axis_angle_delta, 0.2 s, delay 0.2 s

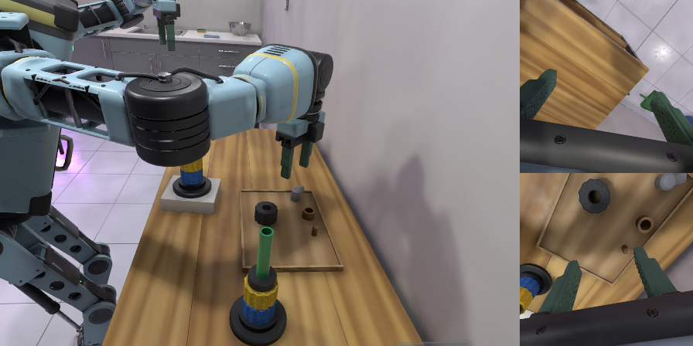R 537 -398 187, 0 0 -100, 92 40 0, 62. L 397 172 357, 0 0 -100, 0 100 0, 110. Base. Camera 174 -893 518, 42 76 -50, 89 -45 7

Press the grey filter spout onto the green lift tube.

right position: 6.6 7.2 -3.8; rotation: -0.16 -0.98 0.15 0.3
left position: 0.0 0.0 0.0
base: 0.0 0.0 0.0
